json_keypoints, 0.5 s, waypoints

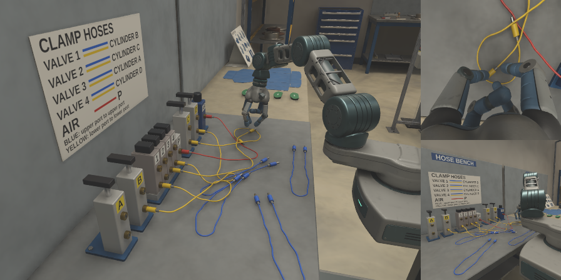R 527 -410 51, 9 15 -99, 86 -51 0, 17, tips 0 -18 158, 41 0 157, 0 18 158, 23 0 99. Base. Camera 407 831 606, 22 -86 -46, -97 -24 -1
{"arm": {"points": [516.6, -427.0, 168.8, 511.6, -400.2, 50.5, 542.9, -419.0, 50.6], "thumb": [0.0, -17.8, 157.8], "index": [41.0, 0.0, 157.4], "middle": [0.0, 17.8, 157.8], "ring": [23.4, 0.0, 98.7]}, "base": [0.0, 0.0, 0.000]}

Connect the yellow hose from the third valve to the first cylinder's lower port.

{"arm": {"points": [516.6, -422.2, 142.3, 513.5, -394.9, 24.1, 543.5, -415.8, 24.1], "index": [41.1, 0.0, 157.3], "middle": [0.0, 18.1, 157.7], "ring": [23.4, 0.0, 99.0]}}
